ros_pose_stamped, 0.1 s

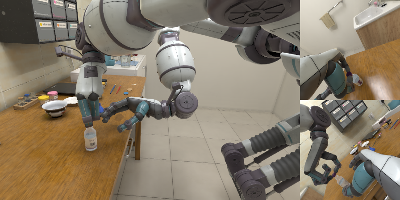R 733 250 66, 66 70 -27, 74 -68 3, 72, tips 22 12 153, 30 104 155, 6 105 154. L 786 309 90, 0 0 -100, 34 -94 0, 7, tips 25 -38 133, 27 -75 135, 8 -56 81. Camera 600 749 348, 4 -93 -37, -100 -6 4
right_pose: {position: {x: 0.7327, y: 0.2501, z: 0.0663}, orientation: {x: -0.724, y: -0.329, z: -0.560, w: 0.232}}
right_gripper: {position: 0.0718}
right_thumb: {thumb_x: 0.0215, thumb_y: 0.0122, thumb_z: 0.1533}
right_index: {index_x: 0.0297, index_y: 0.1042, index_z: 0.1550}
right_middle: {middle_x: 0.0059, middle_y: 0.1045, middle_z: 0.1545}
left_pose: {position: {x: 0.7859, y: 0.3092, z: 0.0902}, orientation: {x: 0.985, y: 0.174, z: 0.000, w: 0.000}}
left_gripper: {position: 0.0067}
left_thumb: {thumb_x: 0.0246, thumb_y: -0.0382, thumb_z: 0.1329}
left_index: {index_x: 0.0266, index_y: -0.0751, index_z: 0.1349}
left_middle: {middle_x: 0.0085, middle_y: -0.0556, middle_z: 0.0808}

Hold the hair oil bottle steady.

right_pose: {position: {x: 0.7463, y: 0.2651, z: 0.0557}, orientation: {x: -0.720, y: -0.303, z: -0.577, w: 0.240}}
right_gripper: {position: 0.0719}
right_thumb: {thumb_x: 0.0216, thumb_y: 0.0119, thumb_z: 0.1533}
right_index: {index_x: 0.0297, index_y: 0.1044, index_z: 0.1550}
right_middle: {middle_x: 0.0059, middle_y: 0.1043, middle_z: 0.1545}
left_pose: {position: {x: 0.7852, y: 0.3079, z: 0.0899}, orientation: {x: 0.985, y: 0.174, z: 0.000, w: 0.000}}
left_gripper: {position: 0.0000}
left_thumb: {thumb_x: 0.0243, thumb_y: -0.0410, thumb_z: 0.1319}
left_index: {index_x: 0.0275, index_y: -0.0718, index_z: 0.1342}
